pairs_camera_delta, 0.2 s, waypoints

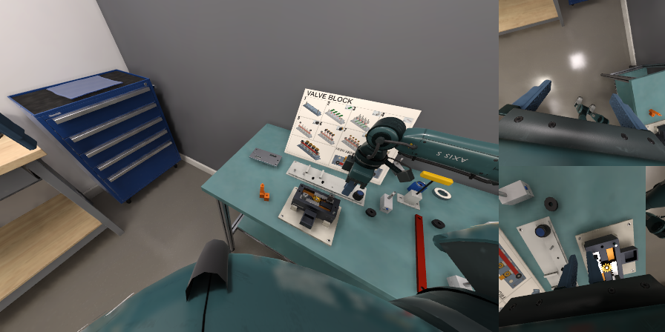R 312 73 528, 0 71 71, -58 57 -57, 18. L -460 -23 284, -13 52 84, 87 -35 35, 110. Base. Head -10 45. Camera 1394, 0 -71 -71

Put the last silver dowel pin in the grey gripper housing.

R: position x=+24 y=-16 z=+28 rotation rx=+0.0 ry=+5.7 rz=+5.7 | L: position x=+0 y=+0 z=+0 | base forward=+0 left=+0 turn_left=+0.0
